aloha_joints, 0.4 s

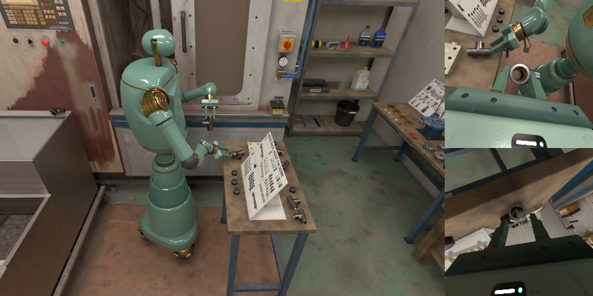R joints 34 22 -91 92 -15 -58 -57, 409 11 904, 76 39 -52, -26 92 30, 46. L joints -6 26 4 127 -143 120 78, 289 172 1069, 1 -76 -65, -100 -1 -1, 37. Torso joints 494. Base. Camera 293 -1363 1991, 4 79 -61, 100 -3 3
[-0.108, 0.445, 0.077, 2.214, -2.504, 2.097, 1.358, 0.34, 0.589, 0.379, -1.596, 1.600, -0.261, -1.019, -0.989, 0.41, 0.494, 0.000, 0.000, 0.000]

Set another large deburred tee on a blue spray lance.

[-0.108, 0.445, 0.080, 2.214, -2.500, 2.100, 1.359, 0.24, 0.599, 0.355, -1.597, 1.553, -0.255, -0.993, -0.991, 0.41, 0.494, 0.000, 0.000, 0.000]
